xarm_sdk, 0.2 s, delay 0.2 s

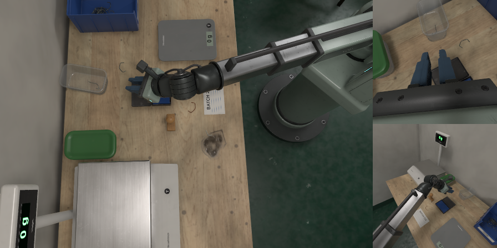R 524 771 144, 70 34 -63, 44 -90 0, 18. Camera 185 893 1035, 14 -16 -98, -73 -68 1
arm.set_servo_cartesian([523.7, 770.8, 144.4, 179.6, -51.3, 26.2])
arm.set_gripper_position(165)

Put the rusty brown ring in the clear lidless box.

arm.set_servo_cartesian([437.2, 720.6, 135.9, 179.7, -52.7, 29.0])
